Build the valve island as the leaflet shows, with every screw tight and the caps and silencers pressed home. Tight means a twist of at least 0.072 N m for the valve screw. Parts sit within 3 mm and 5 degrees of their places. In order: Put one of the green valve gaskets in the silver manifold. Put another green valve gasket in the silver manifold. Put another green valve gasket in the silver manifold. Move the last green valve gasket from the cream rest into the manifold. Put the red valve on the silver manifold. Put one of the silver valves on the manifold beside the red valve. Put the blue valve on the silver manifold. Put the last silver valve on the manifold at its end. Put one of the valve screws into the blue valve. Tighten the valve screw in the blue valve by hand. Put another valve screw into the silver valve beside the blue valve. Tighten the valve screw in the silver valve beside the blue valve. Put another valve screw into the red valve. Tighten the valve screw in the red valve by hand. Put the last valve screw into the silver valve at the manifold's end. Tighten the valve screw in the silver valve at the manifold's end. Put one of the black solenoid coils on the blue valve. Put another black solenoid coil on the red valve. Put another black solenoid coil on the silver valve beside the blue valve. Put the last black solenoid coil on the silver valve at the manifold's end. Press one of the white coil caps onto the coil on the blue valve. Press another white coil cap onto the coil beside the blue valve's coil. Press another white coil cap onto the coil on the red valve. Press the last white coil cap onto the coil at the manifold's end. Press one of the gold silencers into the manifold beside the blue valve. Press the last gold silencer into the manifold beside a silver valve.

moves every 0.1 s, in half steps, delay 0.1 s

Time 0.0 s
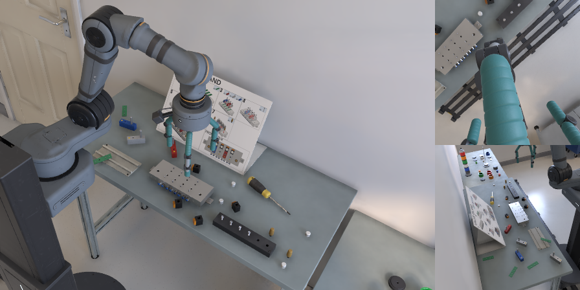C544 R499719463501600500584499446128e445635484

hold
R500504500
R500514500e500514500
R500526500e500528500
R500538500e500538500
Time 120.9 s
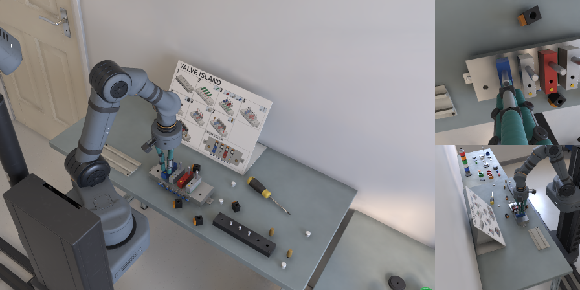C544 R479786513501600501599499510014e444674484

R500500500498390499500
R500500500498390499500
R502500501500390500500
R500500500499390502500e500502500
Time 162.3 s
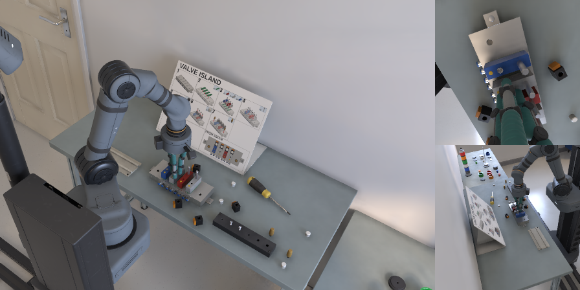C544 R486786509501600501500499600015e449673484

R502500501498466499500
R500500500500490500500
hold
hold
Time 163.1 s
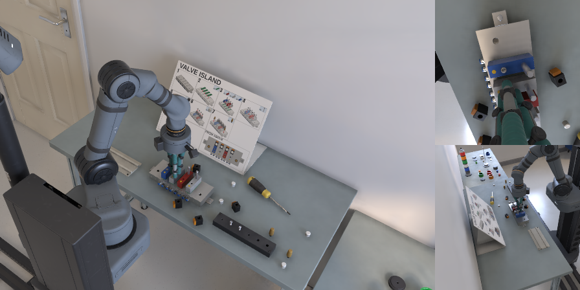C544 R486786509501600500510500600009e449673484

R503500499500608500500
R503500499500610500500
R503500499500610500500
R503500499500612500500
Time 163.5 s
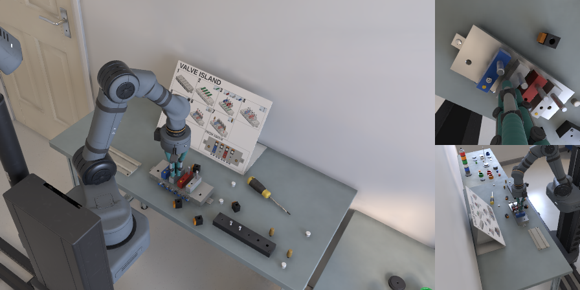C544 R486786509500600500579499561007e449673484

R503500499500612500500
R503500499500610500500
R503500499501610498500
R503500499501610498500e491506496
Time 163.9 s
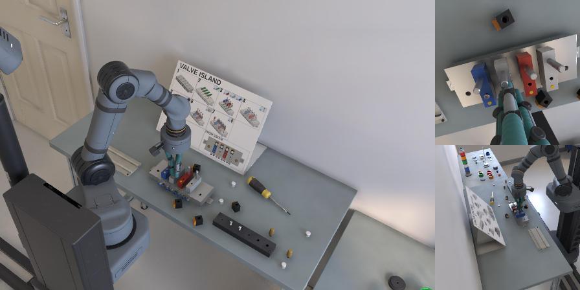C544 R486786509501600500596500472007e449674484

R503500499500610500500
R503500499500610500500
R503500499500612500500
R503500499500612500500
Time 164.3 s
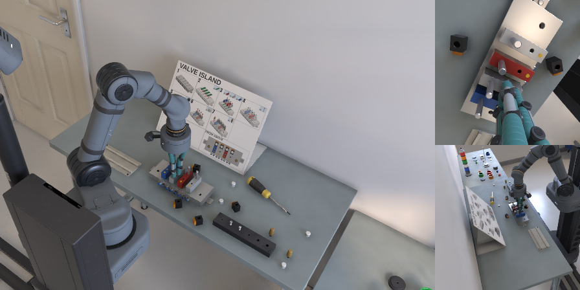C544 R486786509500600500553500415007e448675484

R503500499501610498500
R503500499501610498500
R503500499500610500500
R503500499500610500500
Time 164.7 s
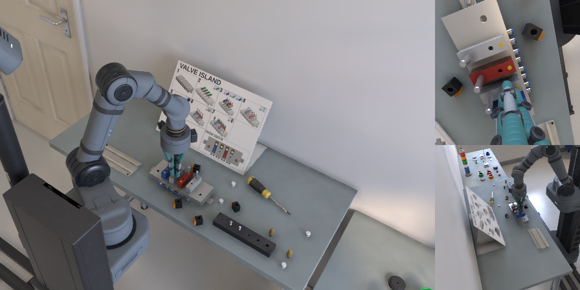C544 R486786509500600501463501407007e448675483

R503500499500610500500
R503500499500610500500
R503500499498610499500
R503500499498612499500
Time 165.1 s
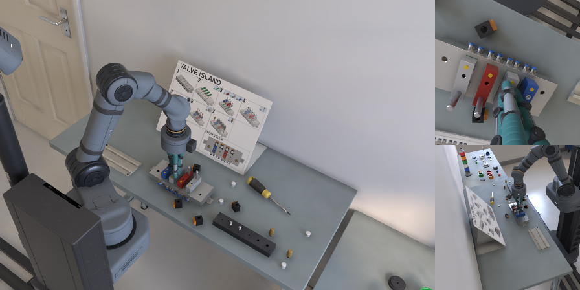C544 R486786509500600501410500455007e448675483

R503500499501612498500e494506498
R503500499501610498500
R503498499500610500500
R503498499500606500500
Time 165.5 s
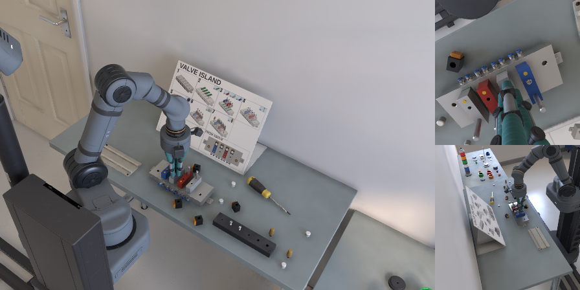C544 R486786509501600501407500536007e447676483

R503498499500588500500
R503498499498560499510
R503498499498510499507
R502500501500462500500
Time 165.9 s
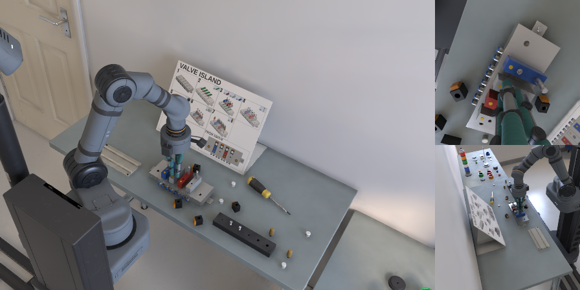C544 R487786509501600500438500578015e447676483

R500500500500424500500
R500500500500402500500
R500500500500392500500
R500502500500388500500
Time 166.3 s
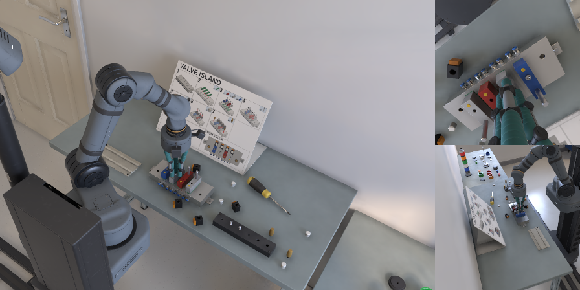C544 R487786509501600500403501522014e448675483

R500500500500388500500e496504498
R500500500500390500500
R498500499500390500500
R500500500500390500500
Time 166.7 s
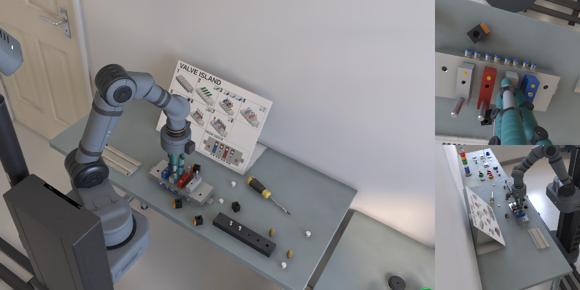C544 R486786509501600501413501451014e447676483

R500500500500390500500
R500500500500388500500
R500500500500388500500
R500500500498390499500
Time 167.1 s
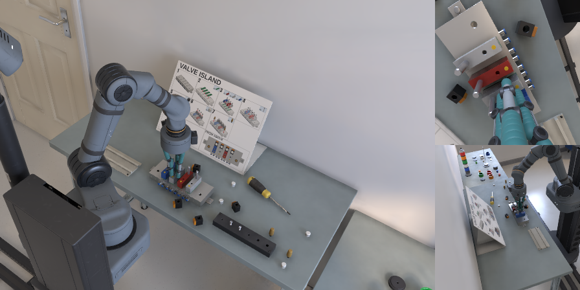C544 R486786509501600501478501402014e448675483

R500500500498390499500
R500500500499390502500
R500500500499390502500e499506502
R502500501500390500500
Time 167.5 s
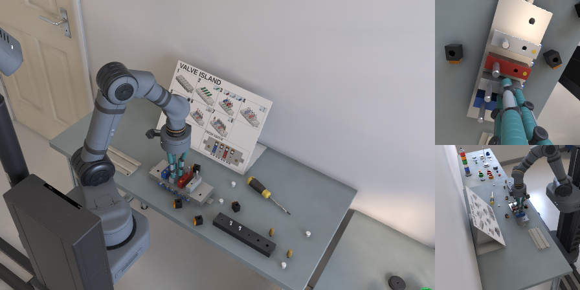C544 R487786509501600500557500418014e448674484

R496500498500388500500
R500500500500388500500
R502500501500390500500
R500500500500390500500
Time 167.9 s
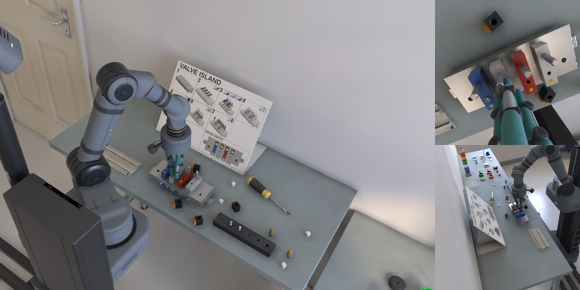C544 R487786509501600501599499487014e448674483

R500500500498390499500
R500500500498390499500
R500500500500390500500
R500500500500390500500
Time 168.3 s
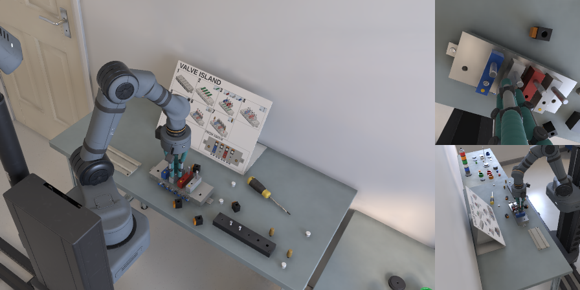C544 R486786509501600501569499572014e449673484

R500500500500390500500
R500500500500392500500
R500500500500412500500
R500500500498438499500
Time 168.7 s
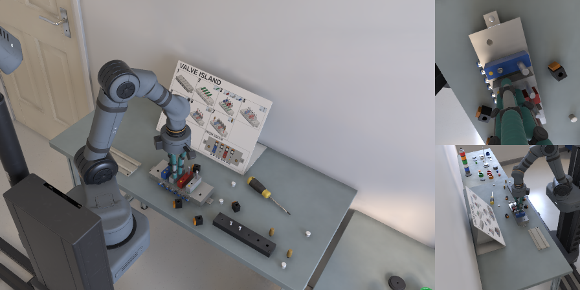C544 R487786509501600501506499600014e449673484

R500500500498466499500
hold
hold
R500500500502522501486
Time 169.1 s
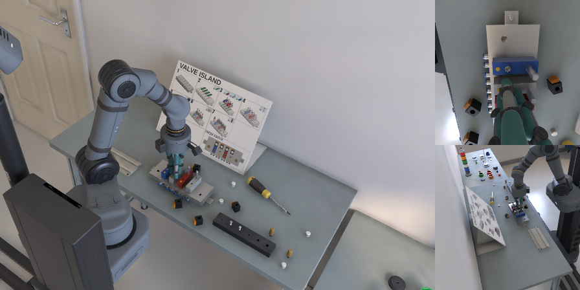C544 R486786509501600500484500599014e450673484

R500500500502548501500
R500500500500574500500
R503500499500592500500e496510500
R503500499500600500500
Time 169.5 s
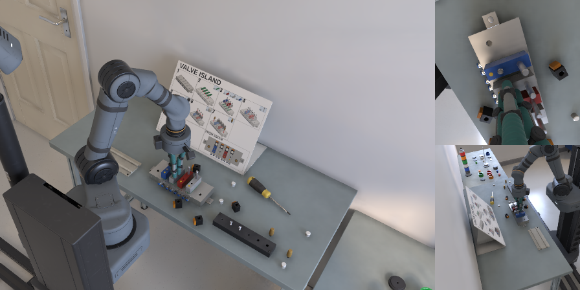C544 R486786509501600500526499597008e450673484

R503500499500604500500
R503500499500604500500
R503500499500602500500
R503500499500602500500
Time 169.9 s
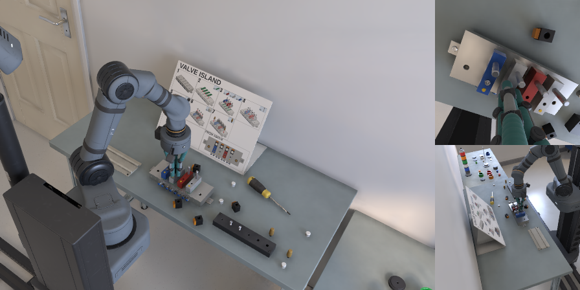C544 R486786509501600501586499551007e449674484

R503500499500604500500
R503498499500604500500
R503498499500602500500
R503498499500602500500
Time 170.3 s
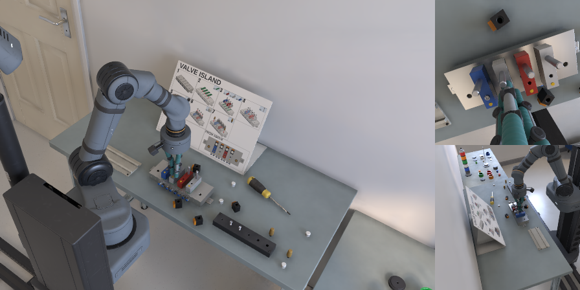C544 R486786509501600501597500476007e448674484

R503498499500604500500
R503498499500604500500
R503498499500602500500
R503498499500602500500
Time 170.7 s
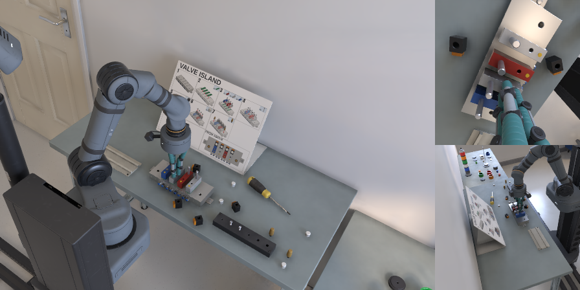C544 R486786509500600500544500410007e448674484

R503498499500604500500
R503498499501604498500e493506497
R503498499501604498500
R503498499501604498500
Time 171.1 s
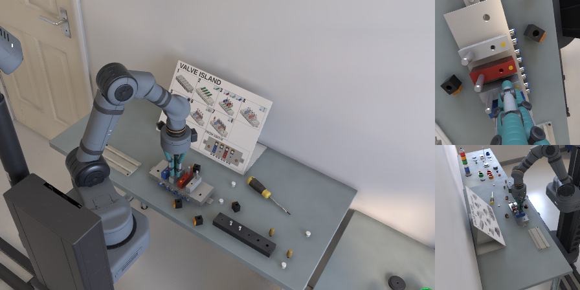C544 R486786509500600501478501403008e448675483

R503498499500598500500
R503498499500574500500
R503498499500550500500
R503498499500538500500
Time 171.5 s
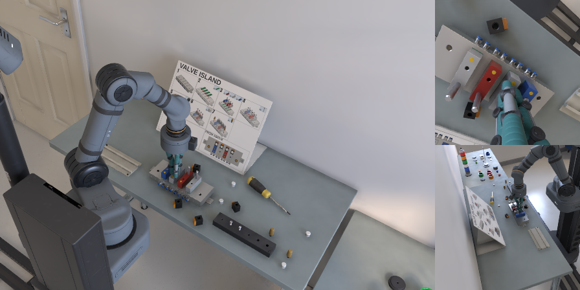C544 R486786509500600501422501437007e448675483

R500500500500498500500
hold
hold
hold
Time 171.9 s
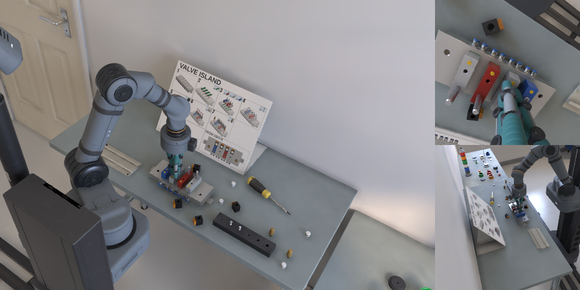C544 R486786509500600501422501437007e448675483

hold
R500500500500546500500
R500500500500592500500
R500500500500608500500
R500500500500610500500
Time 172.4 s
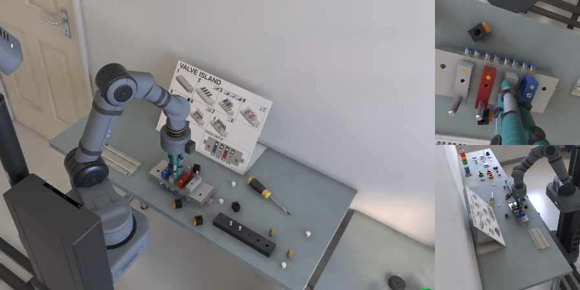C544 R486786509500600501406501466007e448675483

R500500500499612502500
R500500500499604502500
R500500500500566500500
hold
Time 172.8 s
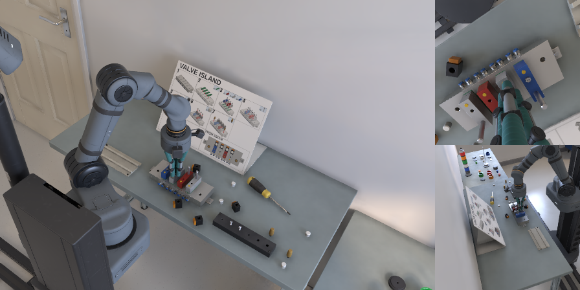C544 R486786509500600501410499544007e448675483

hold
R500500500500500500500
hold
R500500500500500500510
R500500500500500500508
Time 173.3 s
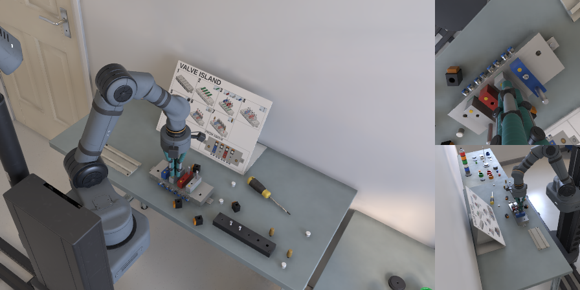C544 R486786509500600501415500553007e448675483

hold
hold
hold
hold
R500482500
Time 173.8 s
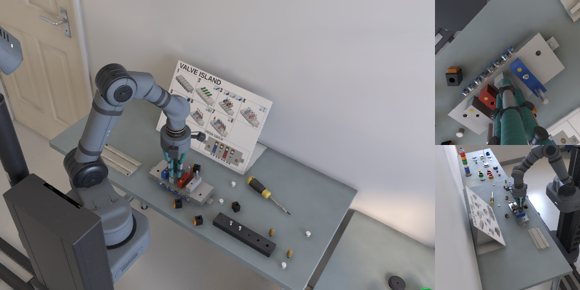C544 R486786509500600501415500553016e448675483

R503460499
R510438491500494500500
R523430481500482500504
R542452465500456500500
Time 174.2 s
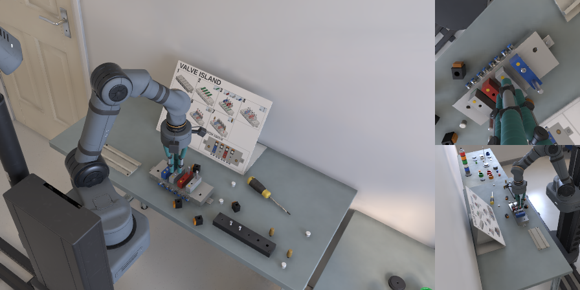C544 R487778508501600501415500552016e444673481

R559484451499430502500
R566504443499420502500
R567510441498418499500
R565512442498418499500
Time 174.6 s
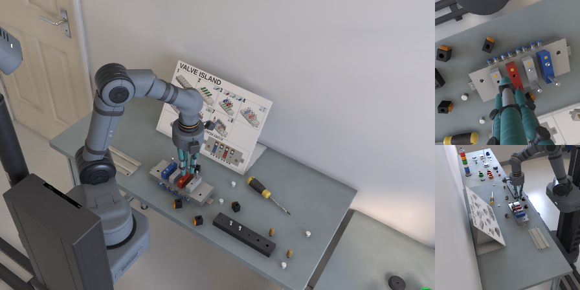C544 R498772498500600501400500510020e449672478

R564512444500418500500e551512491
R566512445501418498500e550516488
R564512444501416498500
R564512444499416497500
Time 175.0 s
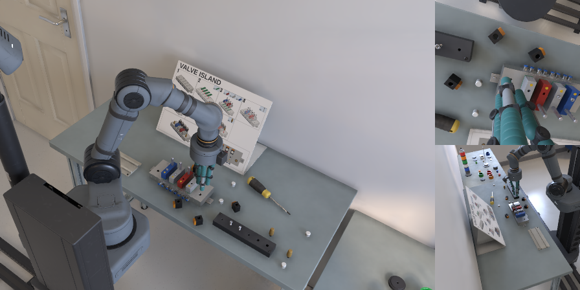C544 R512775486500600501413500451020e461674476

R566512445499418497500
R566512445499418497500
R565512442501418498500
R564514444501418498500
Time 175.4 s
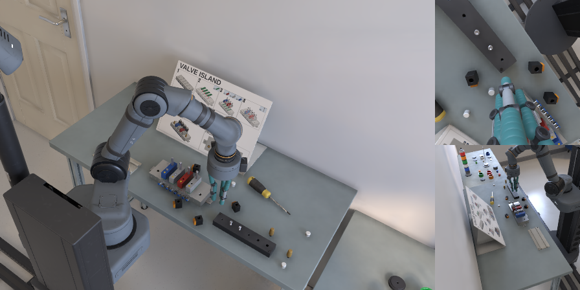C544 R526777474500600501458501409020e474677473

R563518446501420498500
R556526453499432497500
R544530462499446497500
R527530476498468499500
